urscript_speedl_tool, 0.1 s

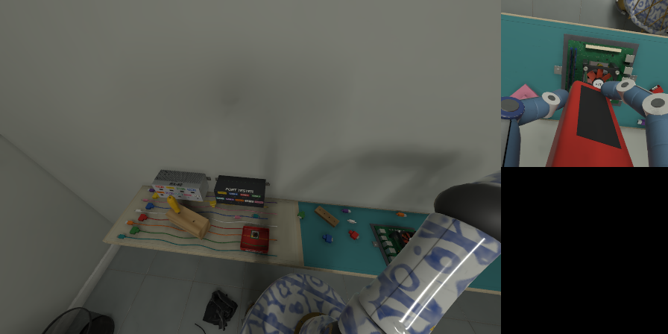R 686 531 224, -1 100 0, -87 0 49, 40, tips 0 -26 144, 31 10 146, -20 15 145. Base. Head 25 45. Camera 754, 0 71 71, 100 0 0

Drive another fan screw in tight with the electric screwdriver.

speedl(in_tool([0.006, 0.008, 0.020, 0.00, 0.00, 0.00]), a=5)
rq_move(210)
set_thumb([0.000, 0.000, 0.000])
set_index([0.000, 0.000, 0.000])
set_middle([0.000, 0.000, 0.000])
set_base([0.000, 0.000, 0.00])
set_head([0.00, 0.00])
